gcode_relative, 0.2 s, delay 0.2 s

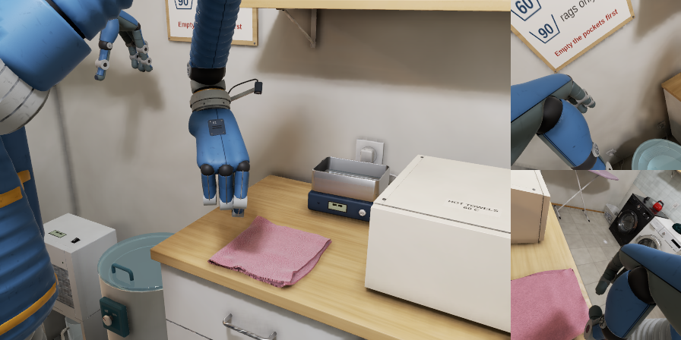R 471 -363 140, 9 4 -99, -73 -68 -10, 14, tips 29 47 176, 31 104 179, 11 70 120, -18 64 107. L 705 192 373, 0 0 -100, -100 0 0, 154, tips 26 17 196, 37 -167 198, 7 -168 200, -22 -169 194. Camera -318 -928 600, 79 50 -36, 53 -85 -1

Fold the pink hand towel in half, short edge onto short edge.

T1 G91 G1 X3.3 Y4.5 Z10.9 A-0.6 B1.4 C7.4 S13.8
T2 G91 G1 X0.1 Y0.5 Z-0.1
